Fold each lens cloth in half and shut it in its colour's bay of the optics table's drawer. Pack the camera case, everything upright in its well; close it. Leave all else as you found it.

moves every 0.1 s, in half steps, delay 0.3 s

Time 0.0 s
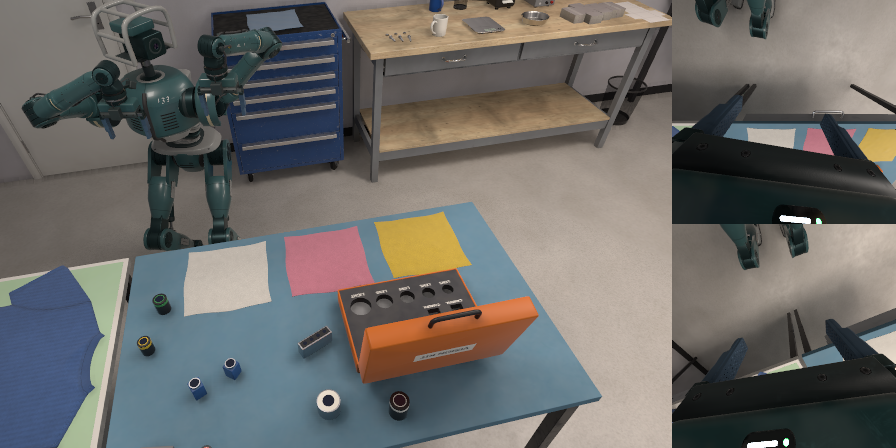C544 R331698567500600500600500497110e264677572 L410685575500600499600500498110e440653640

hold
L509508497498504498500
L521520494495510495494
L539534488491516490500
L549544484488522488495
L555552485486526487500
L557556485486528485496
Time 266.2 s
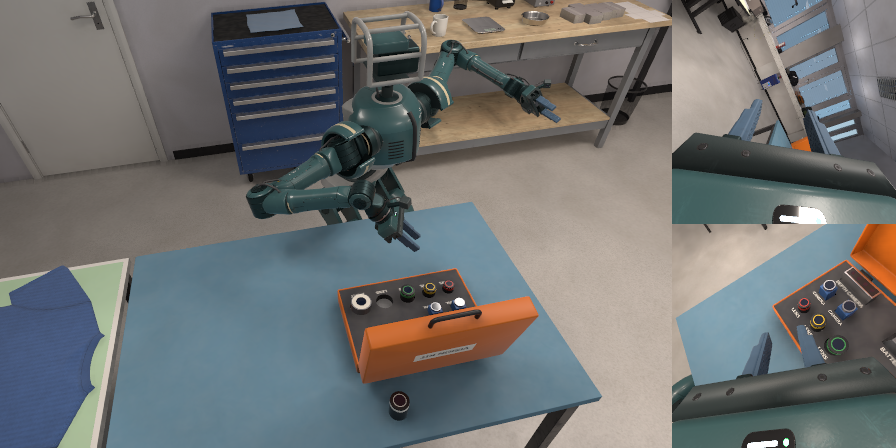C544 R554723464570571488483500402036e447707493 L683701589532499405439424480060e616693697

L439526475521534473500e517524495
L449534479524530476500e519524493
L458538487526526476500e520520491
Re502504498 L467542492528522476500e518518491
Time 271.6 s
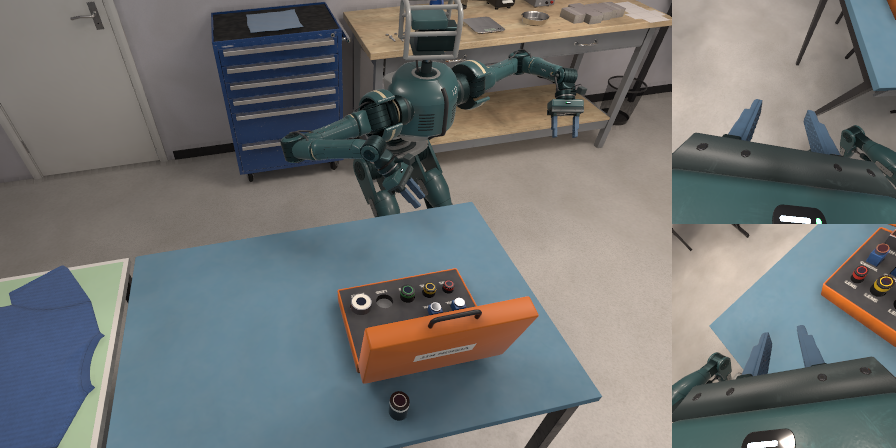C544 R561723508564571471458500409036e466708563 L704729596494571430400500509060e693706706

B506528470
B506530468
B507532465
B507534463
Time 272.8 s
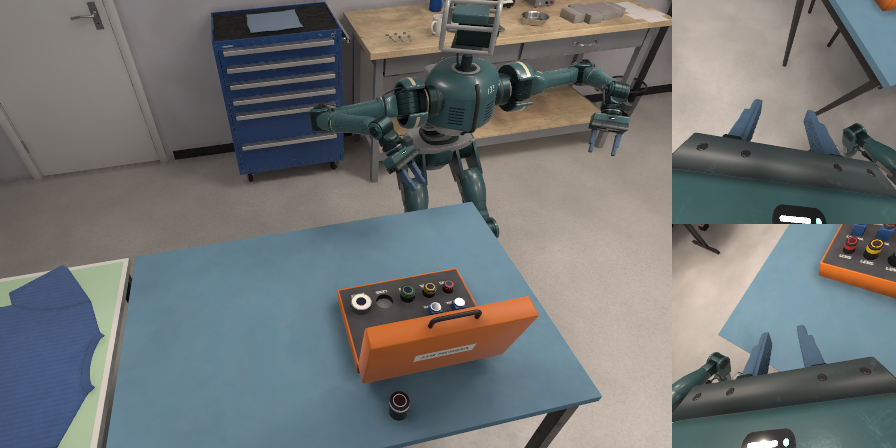C544 R564723528552571452432500426036e489708609 L727729567473571436408500539060e750706675

B509539457
B508539458
B508538459
B508537460
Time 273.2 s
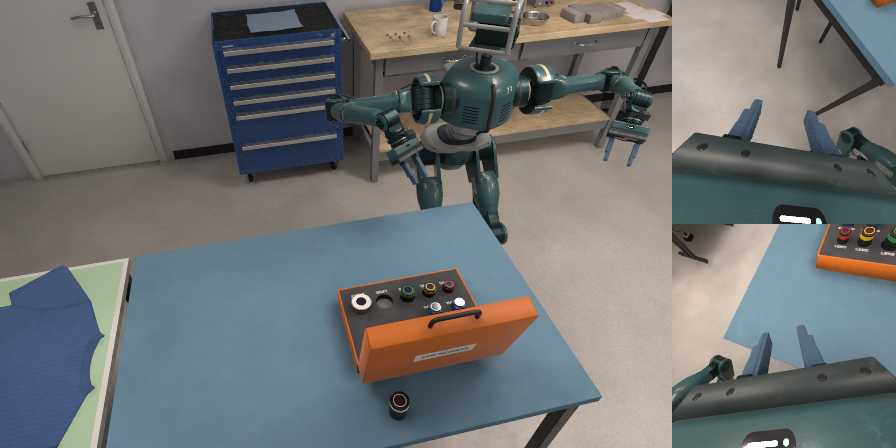C544 R566723535546571446423500436036e503708626 L733729553465571440414500550060e770706658

B508536461
B508535463
B507533465
B506531467
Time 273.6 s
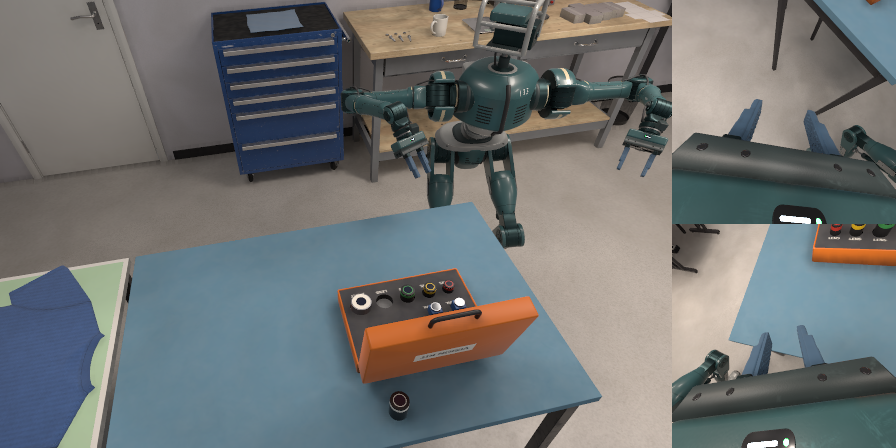C544 R569723542539571441416500445036e517708640 L737729540458571444420500560060e786706639

B506529469
B506526471
B505524474
B504522477
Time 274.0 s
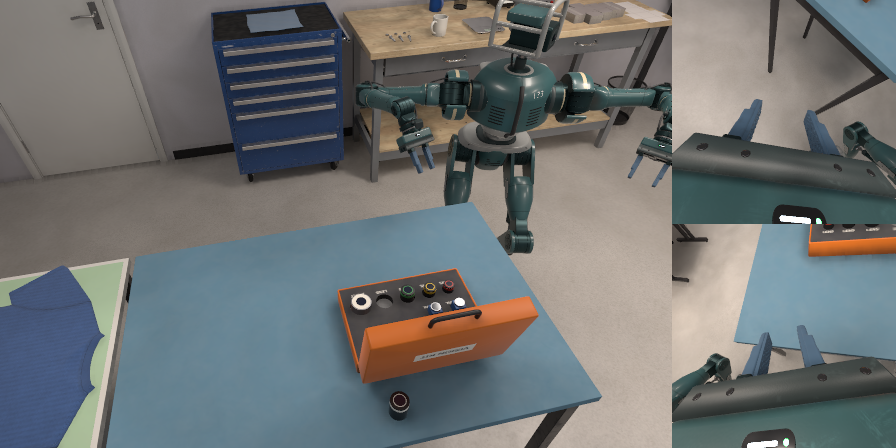C544 R573723548533571437411500454036e531708650 L739729529452571449427500568060e798706622

B504519479
B503516482
B503513486
B502510489
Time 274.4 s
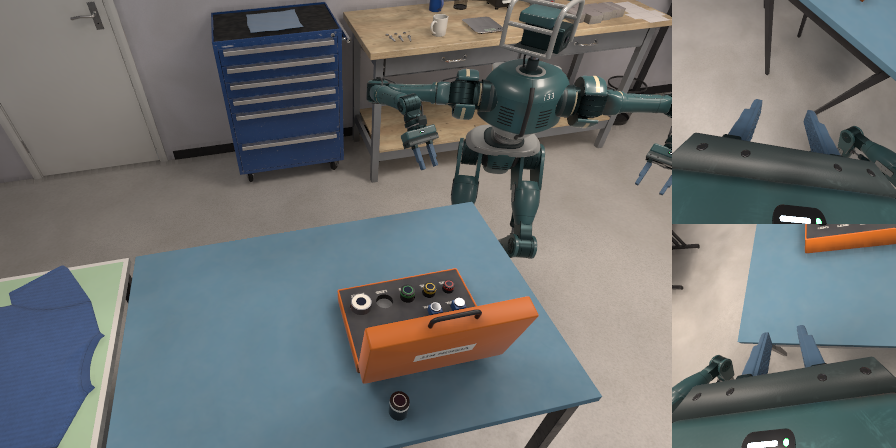C544 R576723551528571435408500460036e541708656 L740729520449571452432500573060e806706609

B501507492
B501504495
B501502498
B501502498
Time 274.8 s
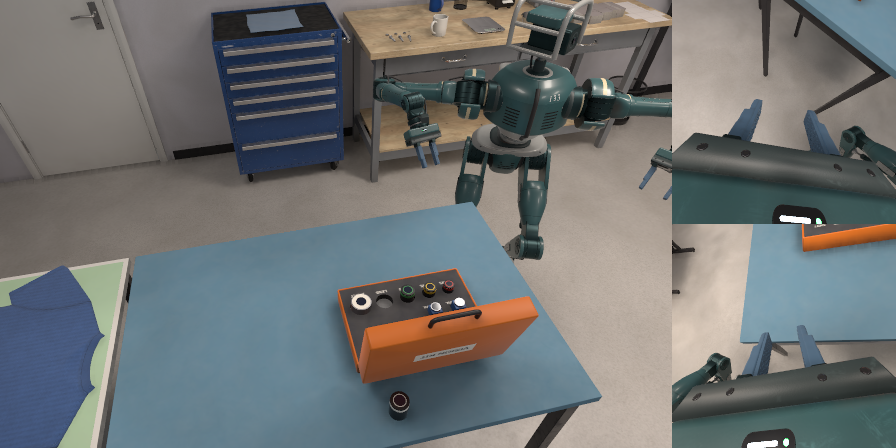C544 R577723553526571434407500464036e546708659 L740729516447571454434500576060e809706603

B502505495
B503508490
B505511486
B507514483
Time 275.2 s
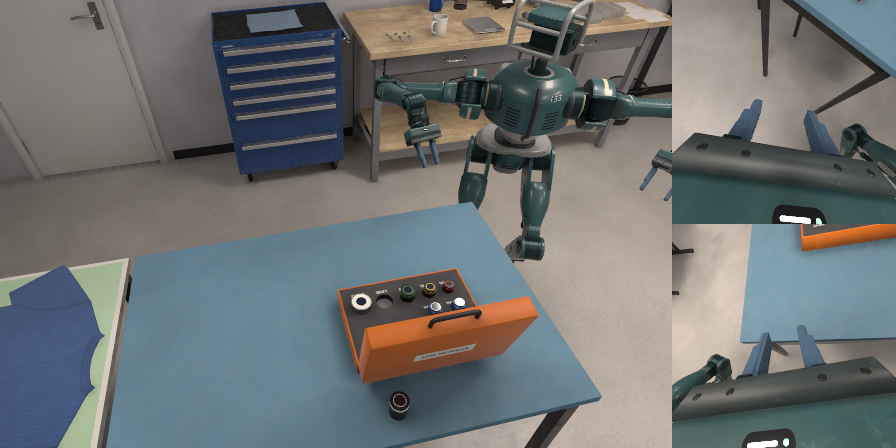C544 R577723553525571434407500464036e547708659 L740729515447571455435500576060e809706602

B508517480
B509519477
B510522474
B512524471
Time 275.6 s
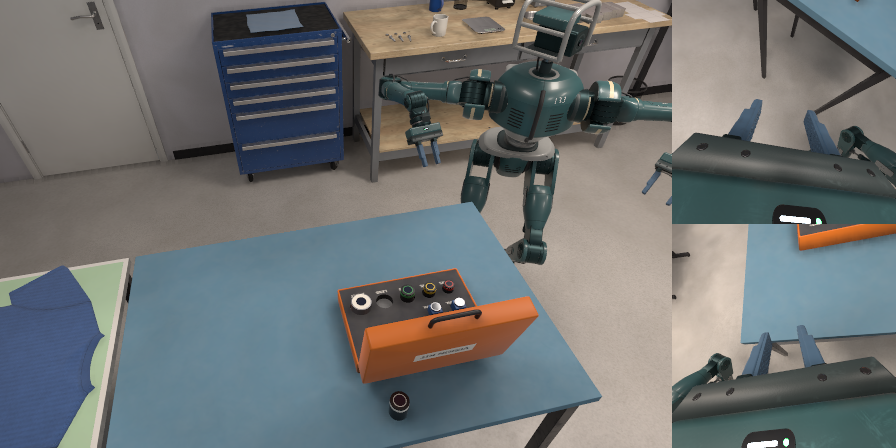C544 R578723554522571433405500469036e553708662 L739729508445571457439500579060e813707591

B513526468
B514528465
B515530462
B516532460
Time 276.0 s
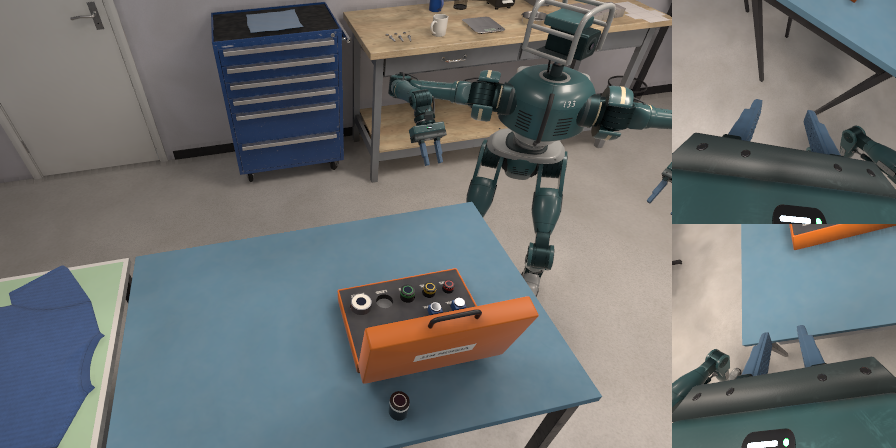C544 R580723556517571431403500476036e561708664 L737729498442571461445500583060e816706578

B517534458
B517535457
B518536455
B519537454
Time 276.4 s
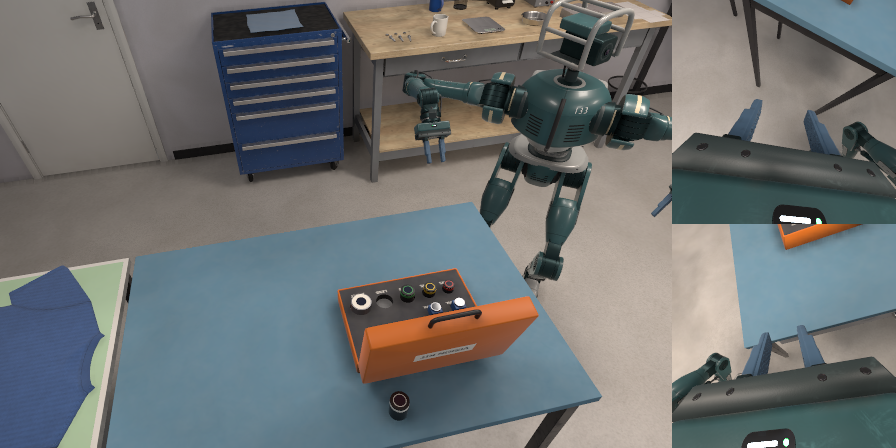C544 R582723558508571430401500489036e580708669 L731729480437571469456500590060e820706546

B520538453
B520539452
B520540451
B520540451
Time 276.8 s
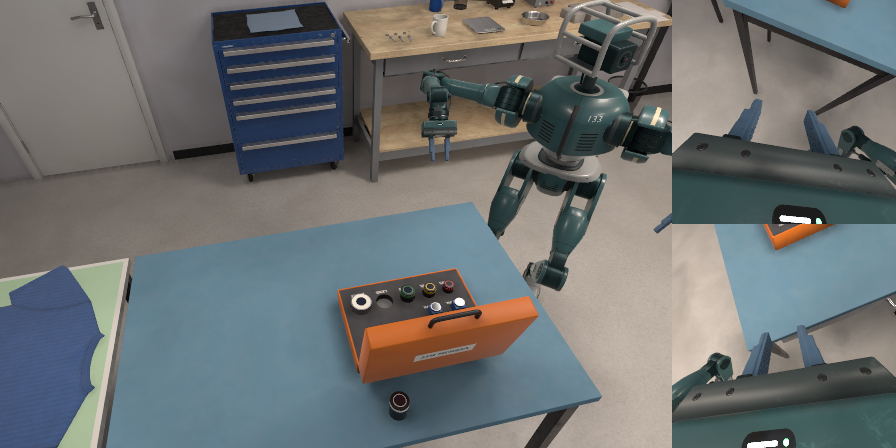C544 R586723560498571429400500503036e599708670 L722729463433571478469500595060e819706516

B520539451
B520539451
B520539451
B519538452
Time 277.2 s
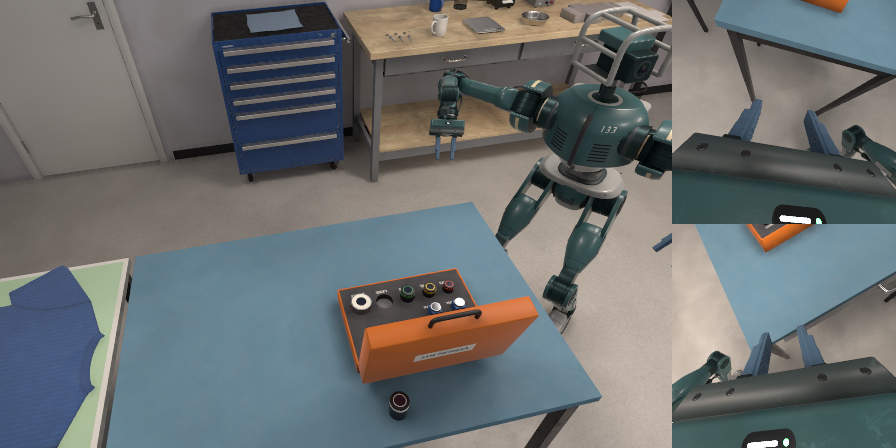C544 R590723562488571430402500517036e619708668 L711729445431571488483500599060e814706484

B519537454
B518536455
B518536456
B517534458
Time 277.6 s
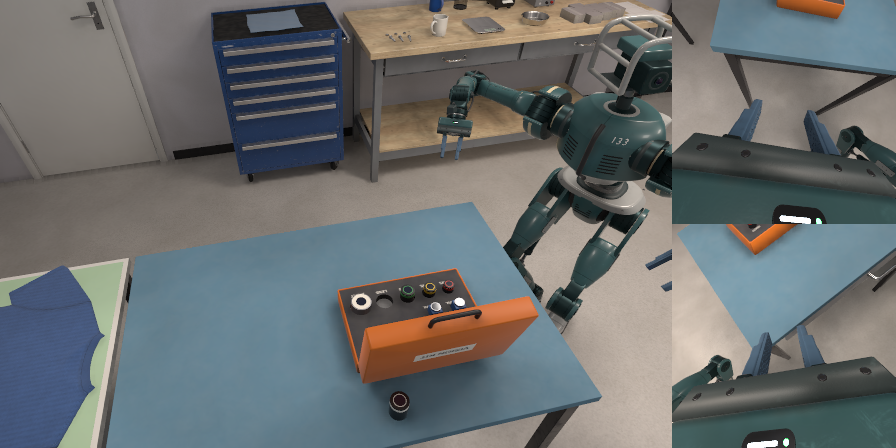C544 R594723563478571433405500531036e638708665 L697729431430571498497500600060e805706454

B516532460
B515530462
B514529465
B513527468
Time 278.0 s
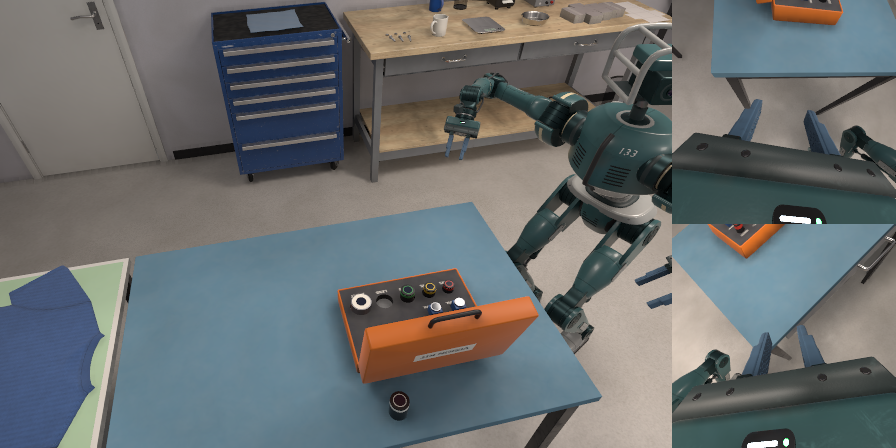C544 R597723563471571436409500542036e650708660 L685729420430571506509500600060e796706434

B512524470
B511521473
B509519476
B508517480
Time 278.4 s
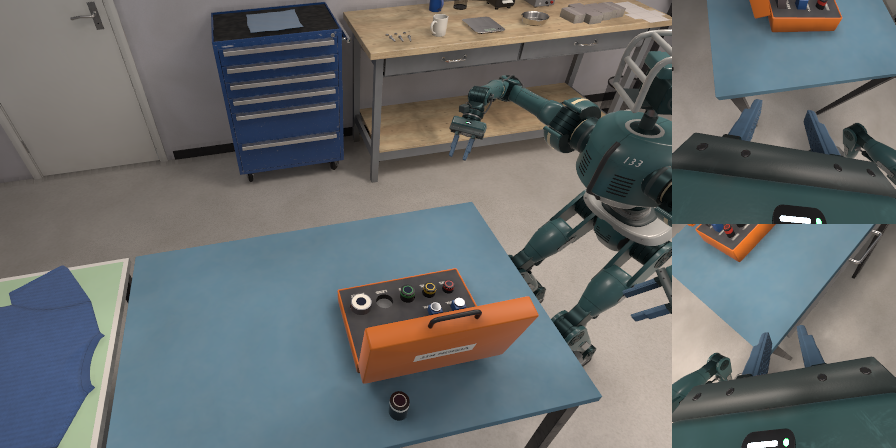C544 R600723563463571439414500552036e666708653 L671729411431571514520500598060e782706410

B507514483
B505511486
B504508490
B502506493
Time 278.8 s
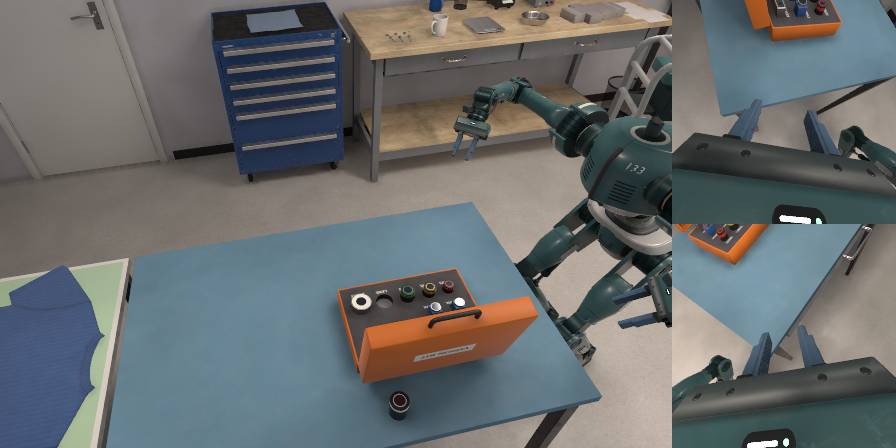C544 R602723563460571442418500557036e673708648 L663729407432571518526500597060e774706399

hold
hold
hold
hold
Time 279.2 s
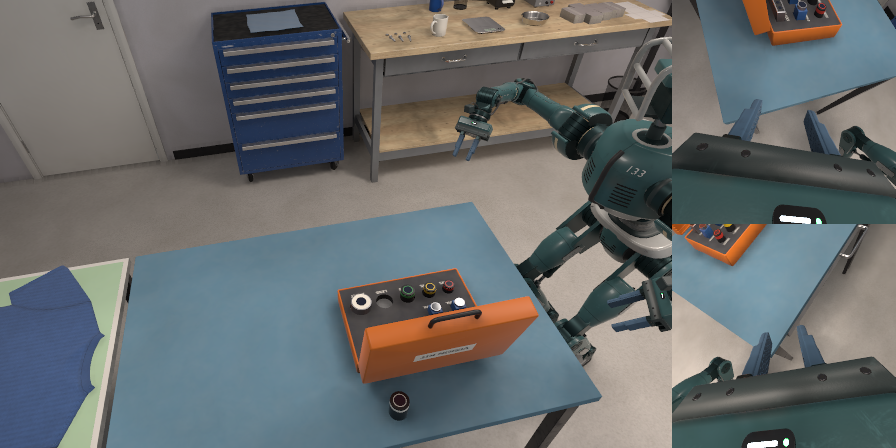C544 R603723563458571443419500559036e675708647 L660729406433571520528500596060e771706395

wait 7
B501501499
B503505497
B506510493
B508515489
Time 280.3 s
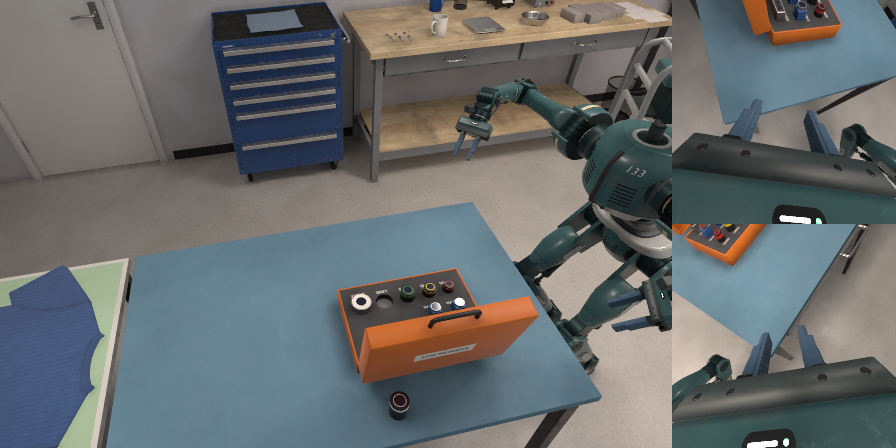C544 R603723563458571443419500559036e676708646 L660729406433571520528500596060e771707395

B511519486
B514523484
B516526482
B518529479
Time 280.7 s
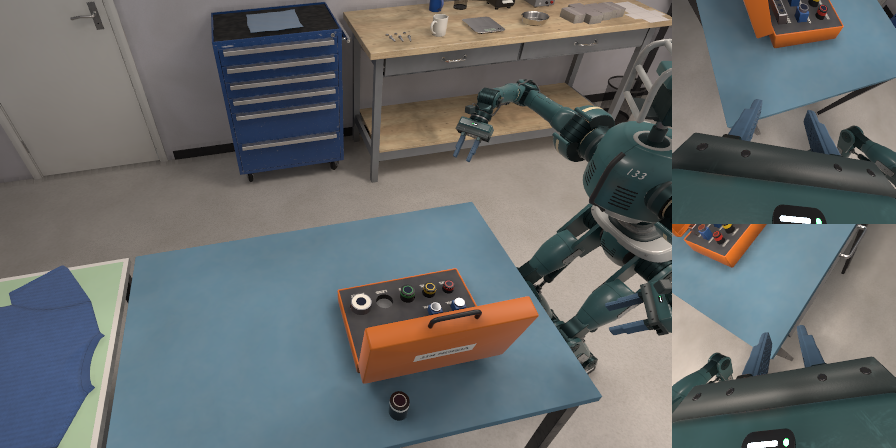C544 R603723561457571444421500561036e678708641 L657729402433571521530500595060e766707387

B519532477
B521535475
B522536474
B523537473
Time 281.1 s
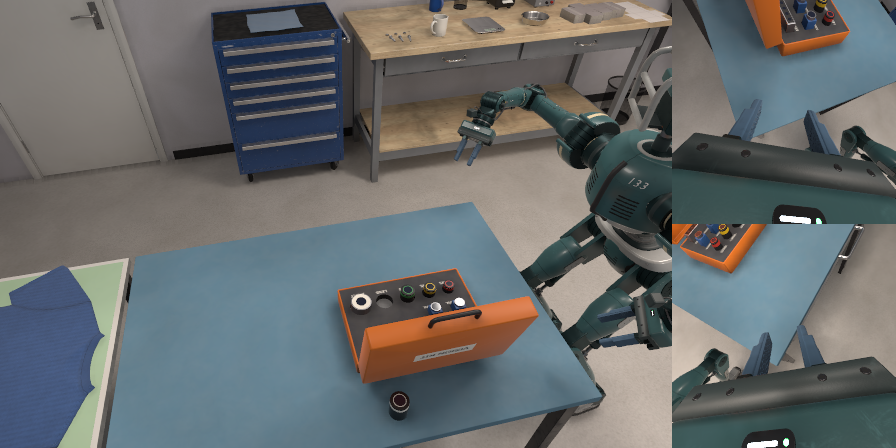C544 R602723555454571446424500565036e682708630 L647729393435571525536500593060e754706371

B523537473
B523538473
B522537473
B522536474
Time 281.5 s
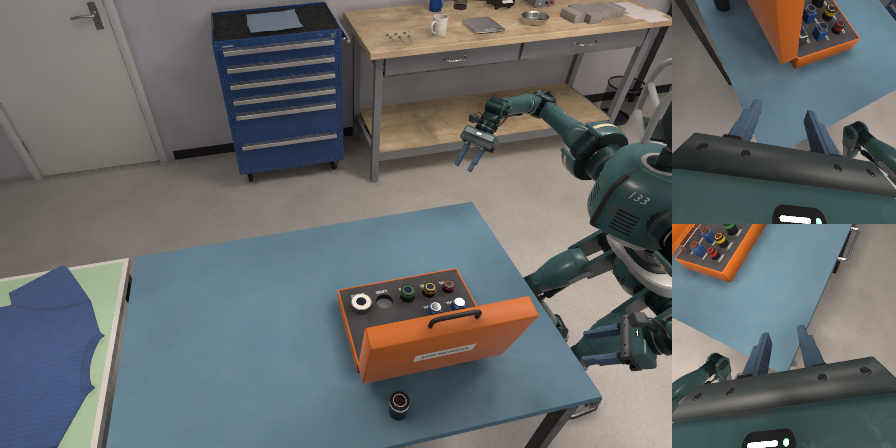C544 R601723547450571450430500571036e687708616 L633729382437571530543500590060e738706352

B521534476
B519531478
B517528479
B515525481
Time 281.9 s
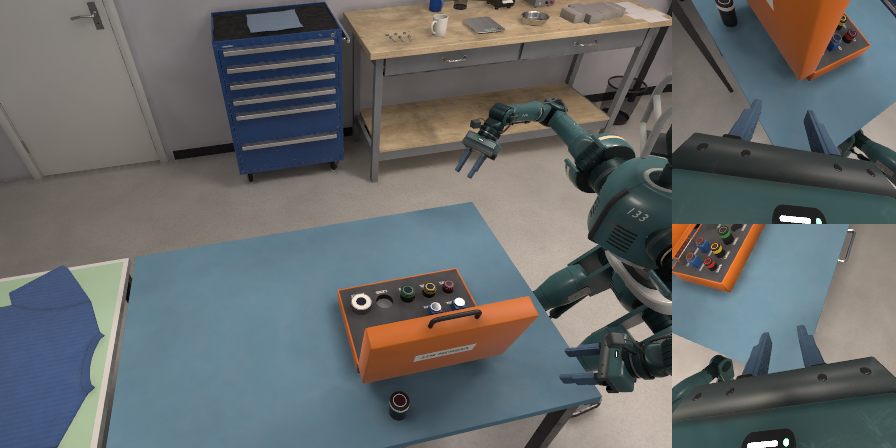C544 R599723539446571454435500576036e690708601 L618729372439571535550500587060e720706334

B513522484
B510518488
B508513491
B505508494
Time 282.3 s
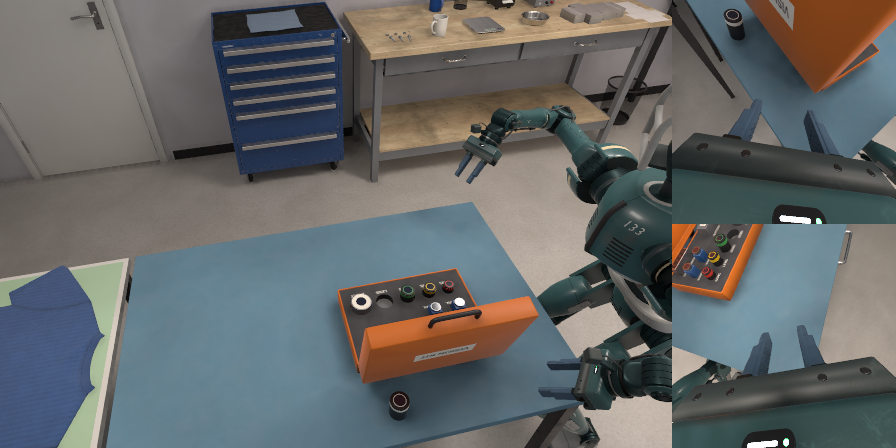C544 R598723533443571457440500580036e692708590 L606729366442571539555500583060e707706322

hold
hold
hold
hold
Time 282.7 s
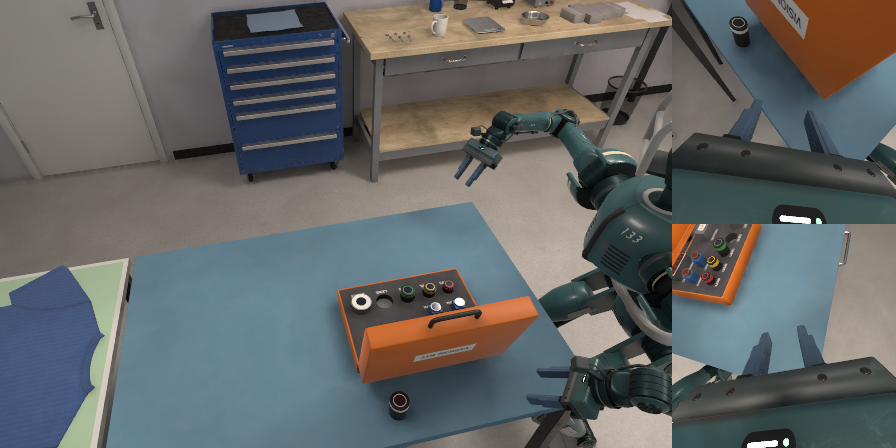C544 R597723531442571459442500581036e692708586 L601729363443571540557500582060e702706318

hold
hold
hold
hold
hold
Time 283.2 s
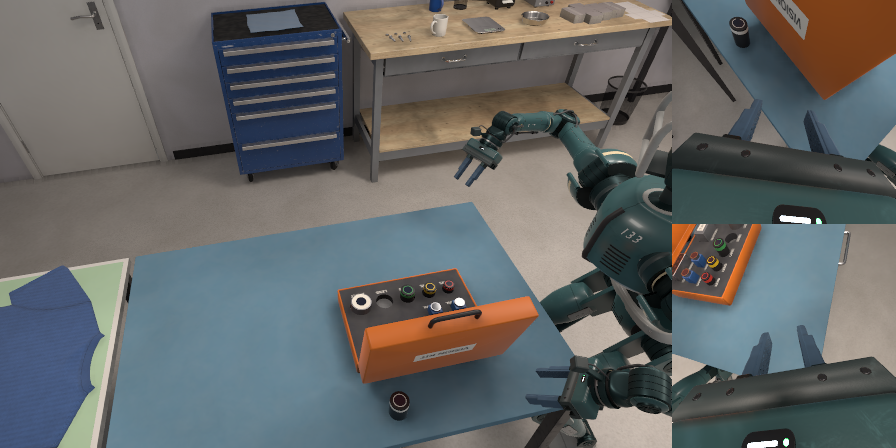C544 R597723531442571459442500581036e692708587 L601729363443571540557500582060e702707318

hold
L484504499500502500504
L466508498500506500500
L445512499500510500500
L434512497500510500500
L430512494500510500500
L430512494500512500500
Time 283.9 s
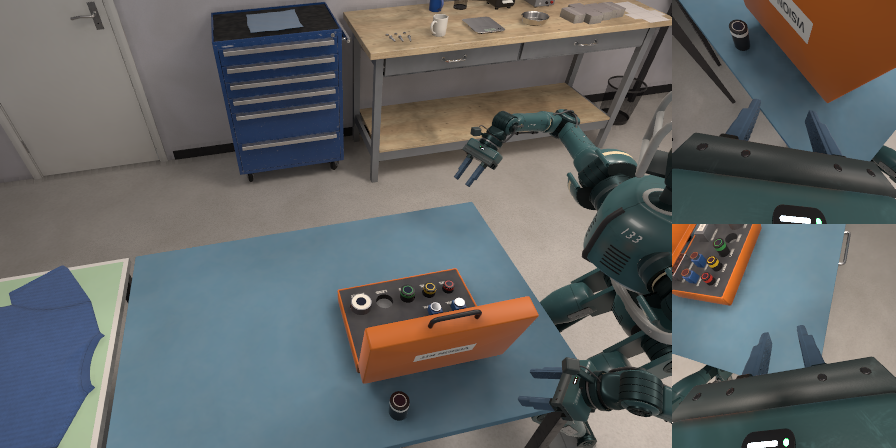C544 R597723531442571459442500581036e692708587 L595730363444571542560500580064e696705317

L430510494500512500500
L430508496500512502505
L432510496500510502500
L432512496500510500500
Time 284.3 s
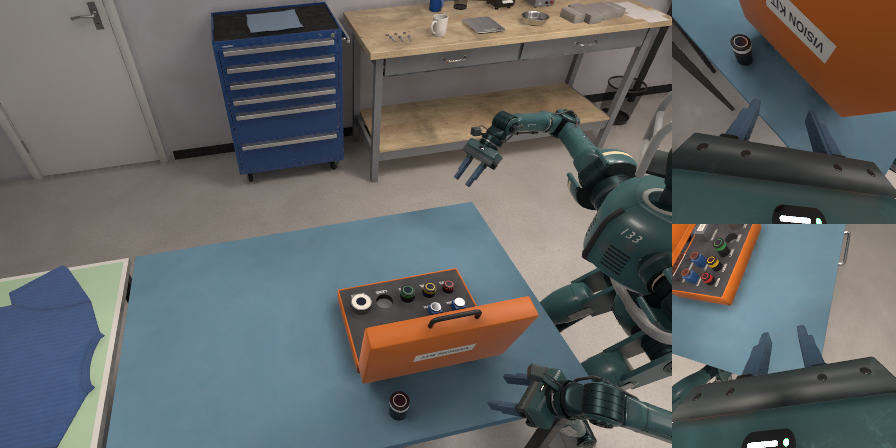C544 R597723531442571459442500581036e692708587 L580733362449572547567499574064e680703318

L432516496500508500497
L431518500500506502500e433494525
L431522502500504502500
L428522504
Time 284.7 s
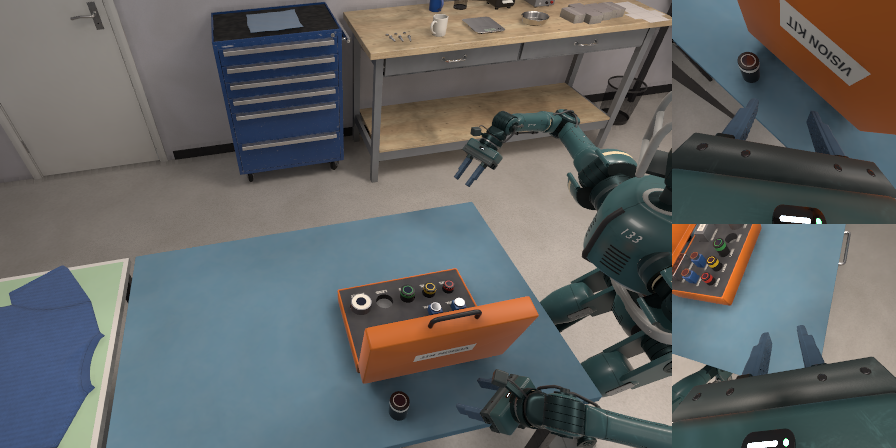C544 R597723531442571459442500581036e692708587 L565736361452571551573499569067e665702321

L430528506
L434528509
L437526512
L441522510
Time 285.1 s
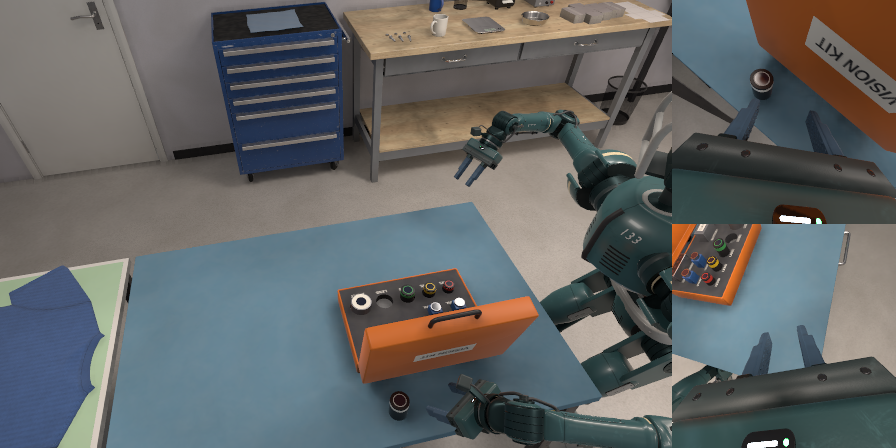C544 R597723531442571459442500581036e692709587 L550741362453571552574499567066e650702328

L454516508
L471508505
L488504500
hold
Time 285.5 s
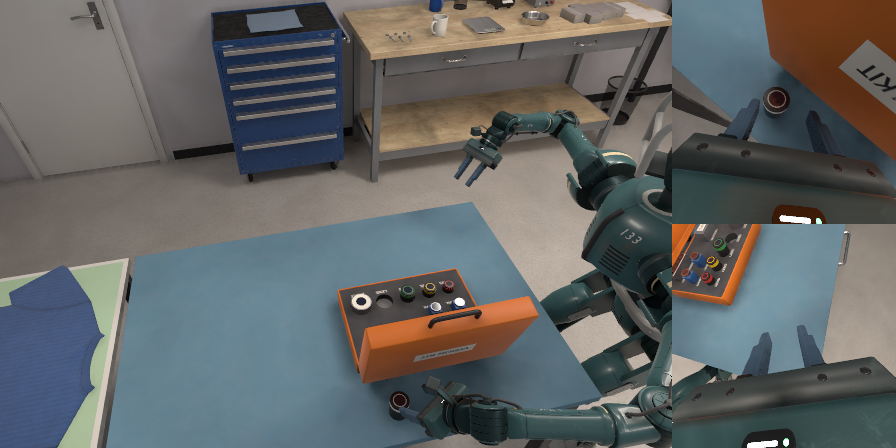C544 R597723531442571459442500581036e692709587 L538745364453571552574499567066e638705337

hold
hold
hold
hold
hold
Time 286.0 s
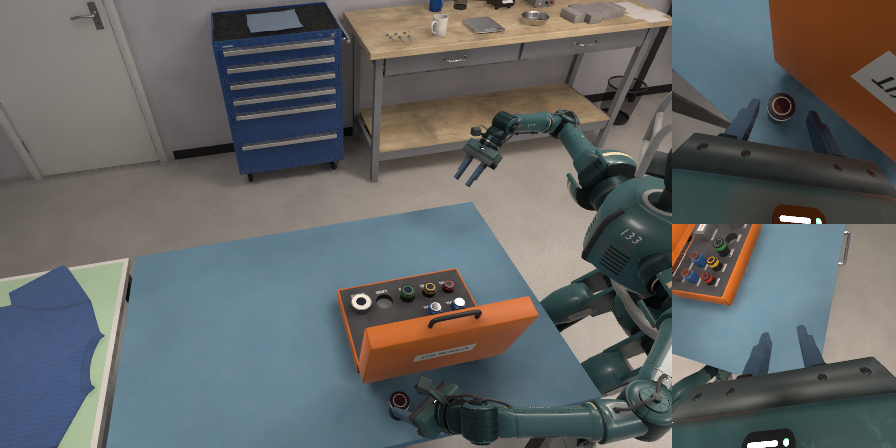C544 R597723531442571459442500581036e692709587 L536746364453571552574500567066e637705338

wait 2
L495506505
L492516509
L490526512
L488530512500500500503
L486534510
L488534510
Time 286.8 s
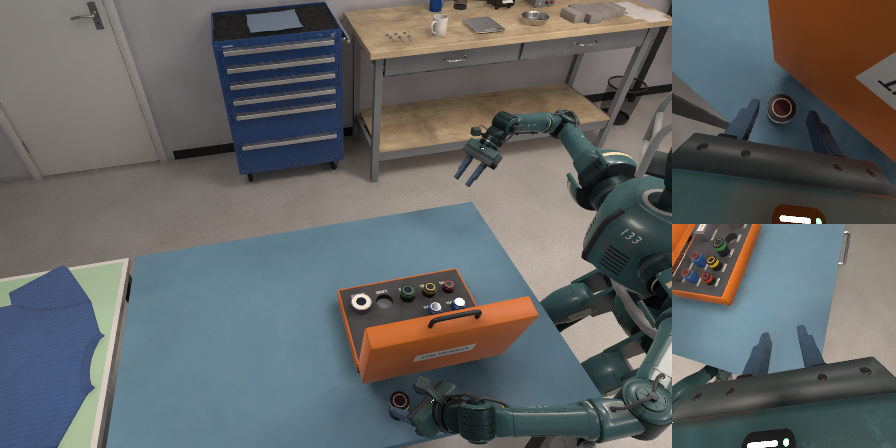C544 R597723531442571459442500581036e692709587 L535748366453571552574500567066e636706339

L492526509500500500496
L495514505
L497506504
hold
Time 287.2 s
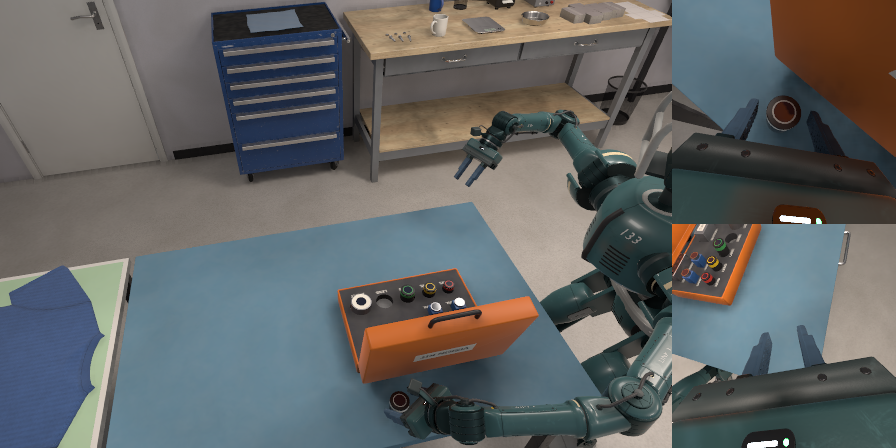C544 R597723531442571459442500581036e692709587 L532755368453571552574500567067e633710343

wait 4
L500500500500500500492
hold
hold
L500500500500500500492
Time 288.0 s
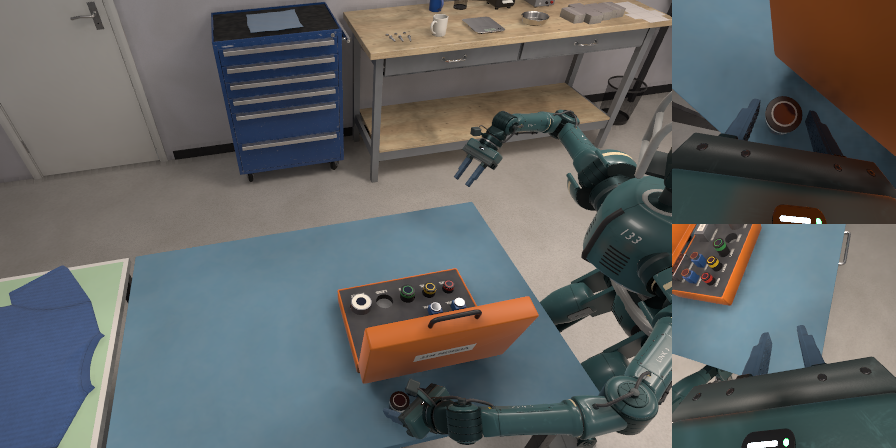C544 R597723531442571459442500581036e692709587 L532756369453571552574500567065e633710343

hold
L500500500500500500492
hold
L500500500500500500492
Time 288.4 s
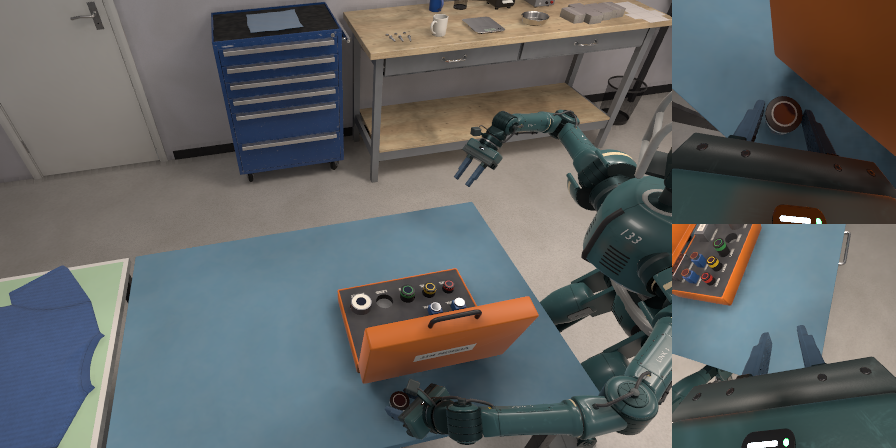C544 R597723531442571459442500581036e692709587 L532756369453571552574500567049e633710343

hold
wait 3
L501482494
L506464491
L519450483
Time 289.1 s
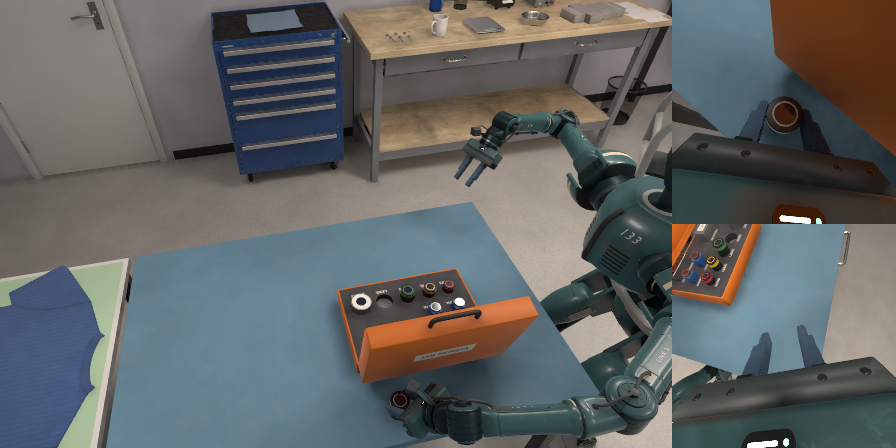C544 R597723531442571459442500581036e692709587 L532756369453571552574500567044e633710343

L534448477
L546450469
L551452472
L554458479500500500500e554476458
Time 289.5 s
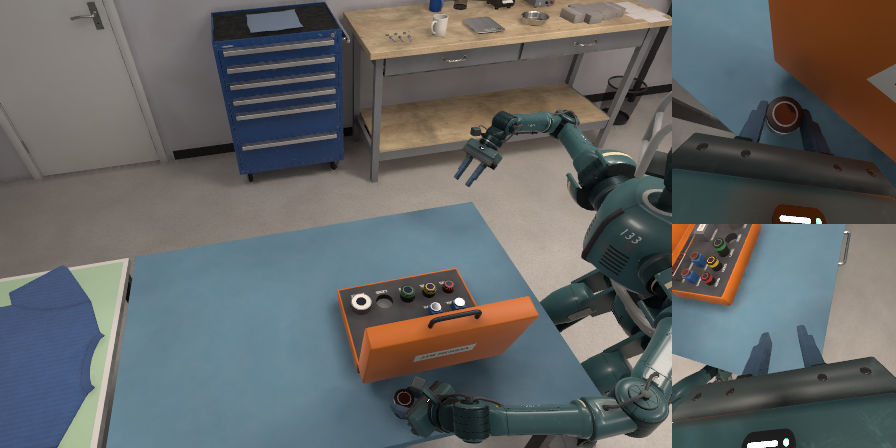C544 R597723531442571459442500581036e692709587 L536748365453571552574500567044e637706339

L559466486500498500500
L566476493500496500500
L571486500500494500500
L572490504500492500500
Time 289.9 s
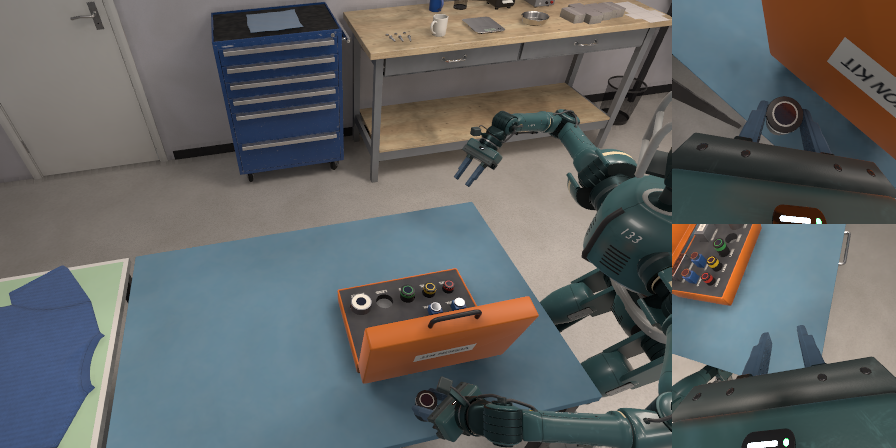C544 R597723531442571459442500581036e692708587 L547739360452571551573500568044e649701329

L572490504500492498500
L572492504502492498500
L574494507502492500500
L574492507500494500500
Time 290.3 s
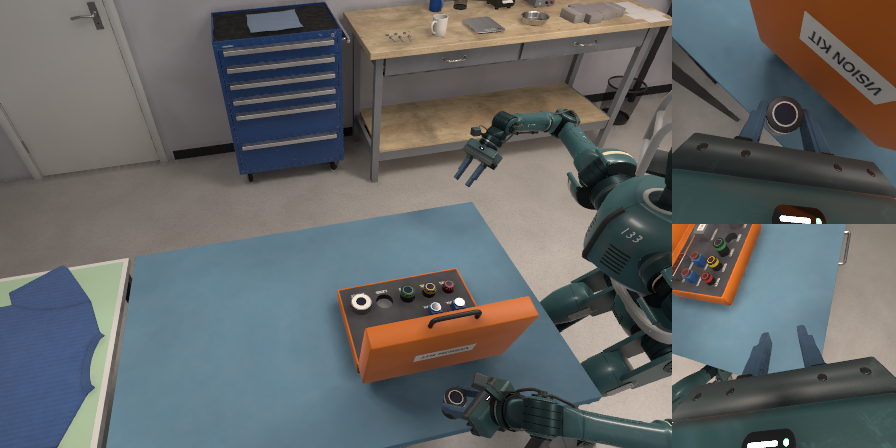C544 R597723531442571459442500581036e692708587 L563736361449571548569500572044e665701321

L574488505500494500500
L576486505500492500500
L576486507500492500500
L574488509500492498500
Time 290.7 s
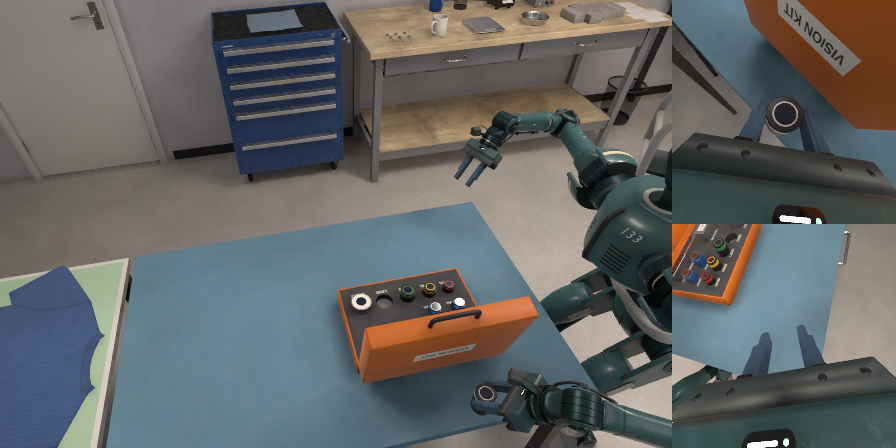C544 R597723531442571459442500581036e692708587 L579735362446571545565500576044e681703318

L574490509500492498500e569516502
L572492508500494500500e568520508
L565492509500494500500e561518509
L547492510e543510507
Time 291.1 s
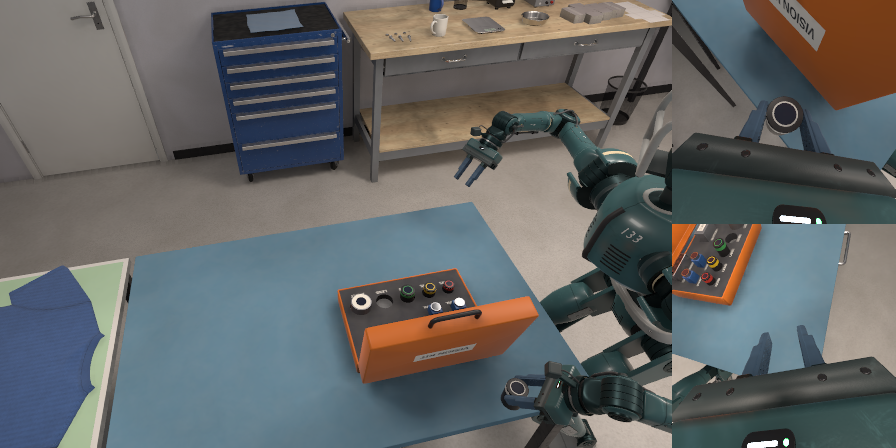C544 R597723531442571459442500581036e692708587 L593732363444571542560500580044e693704317

L529496507500496498500e528506505
L512498502
L502498500
hold
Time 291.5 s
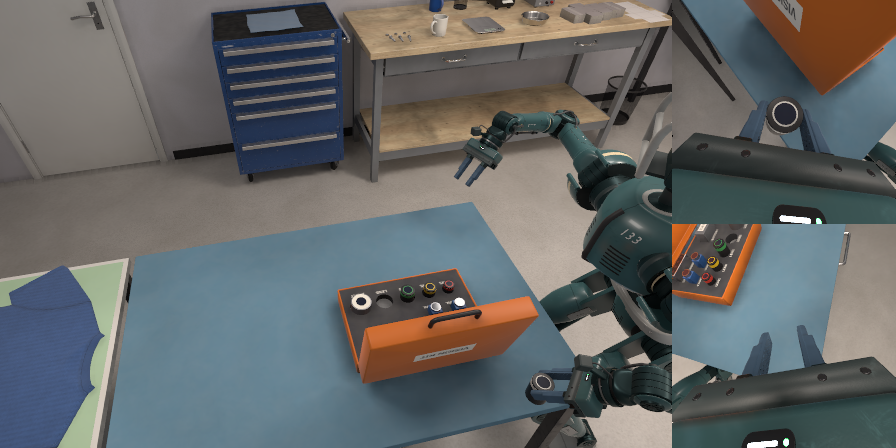C544 R597723531442571459442500581036e692708587 L605731365442571539557500582044e706708319

hold
B499499500
B492495501
B481487501
B468479502
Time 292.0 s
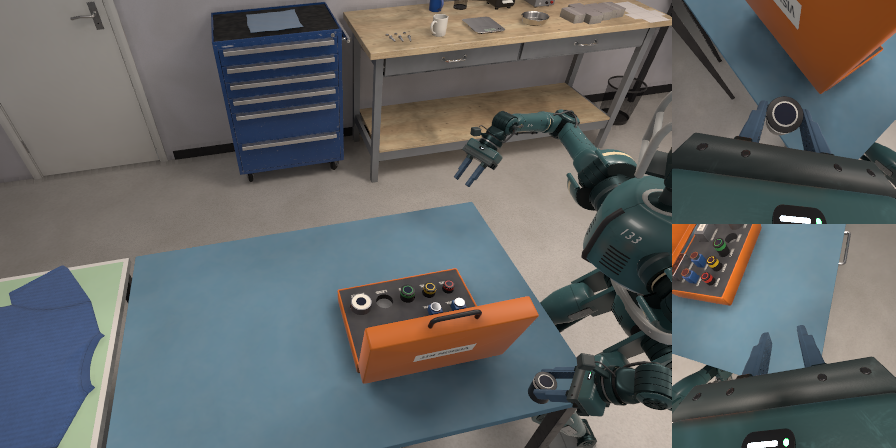C544 R597723531442571459442500581036e692708587 L606731365442572539556500583044e707708319

L504496503500500502500 B460473502
B456472503
B459473503
B467478502
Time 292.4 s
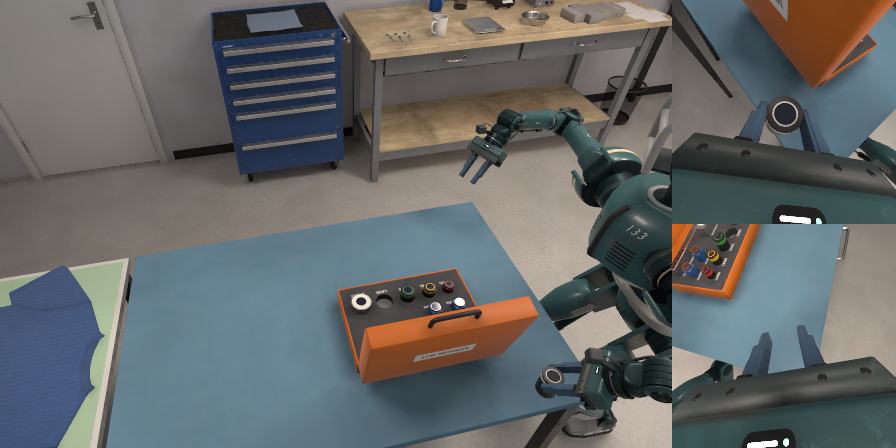C544 R603723535443571459442500581036e699708592 L613731370443572539556500583044e714708324

B480486501
hold
B501498501
B504494501
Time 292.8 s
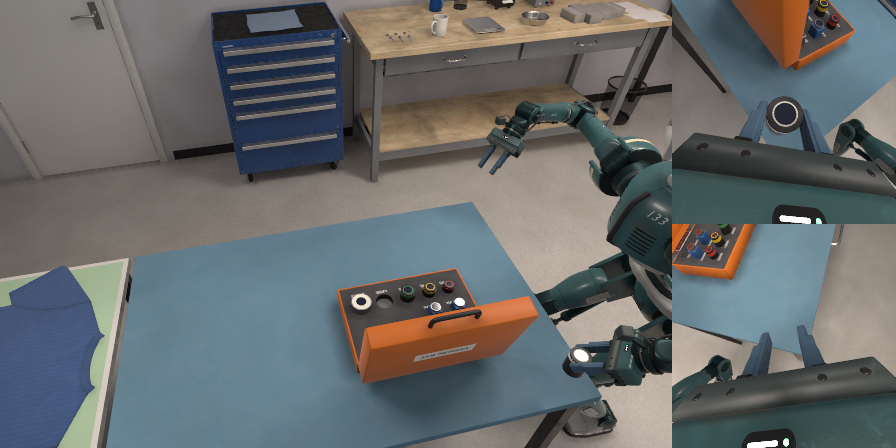C544 R620723546443570458441500581036e715708603 L631730381441571539555500583044e732708335

B504488500
B504483500
B505478501
B506474502
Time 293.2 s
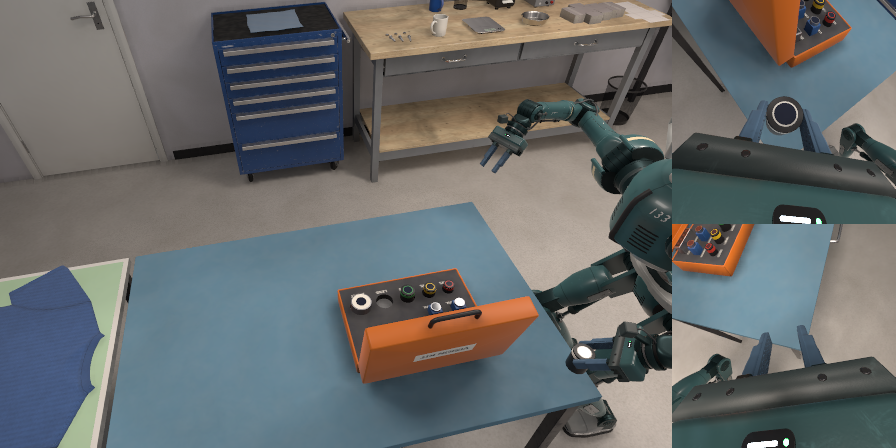C544 R621723549443571458441500581036e715708607 L632731383442571539555500583044e733708339

B507471502
B508469502
B509466502
B509464501
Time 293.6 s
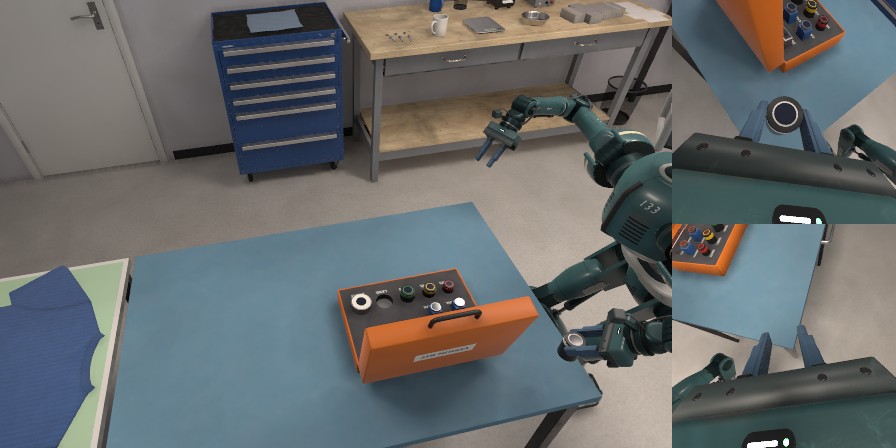C544 R619723557443571458441500581036e713708614 L630731391442571539555500583044e732708346

B510463501
B510462502
B510462503
B510462502
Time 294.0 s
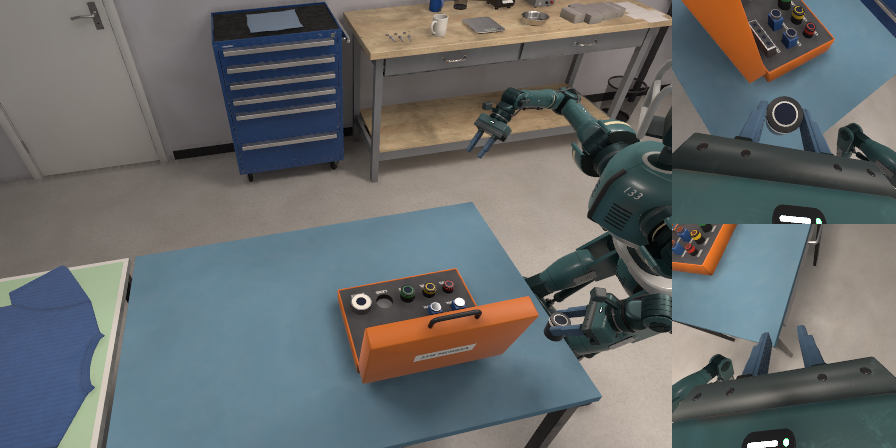C544 R614723572443571458440500580036e707708632 L626731407441571538555500584044e727708365

B509464502
B509465502
B509468502
B508470501
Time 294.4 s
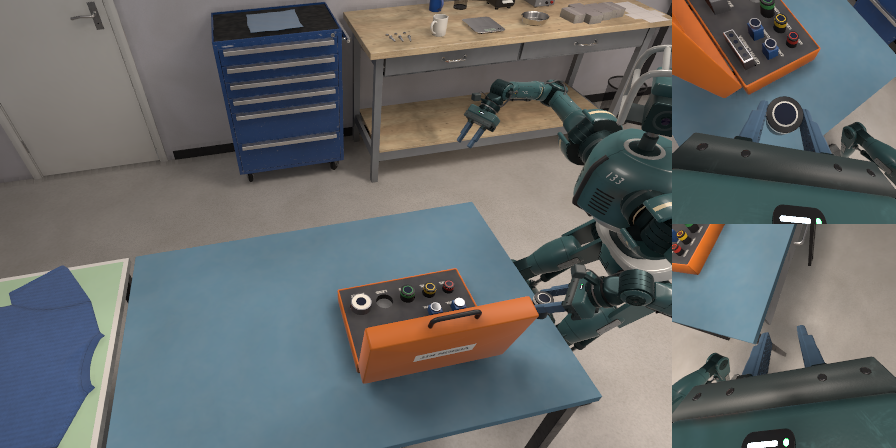C544 R608723588444571457440500580036e701708648 L622731423441571538554500584044e724708381

B507474501
B506477501
B505481501
B503486501
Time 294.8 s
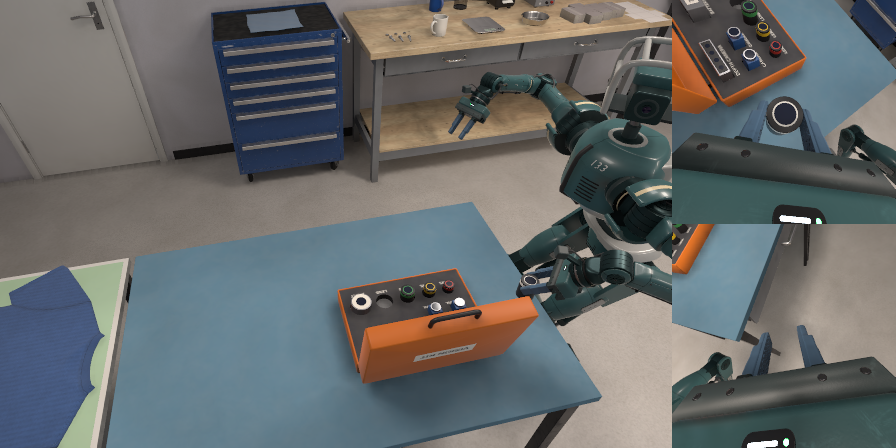C544 R604723601444571457439500580036e697708661 L618731436441571538554500584044e720708394

B502491501
B501495500
hold
hold
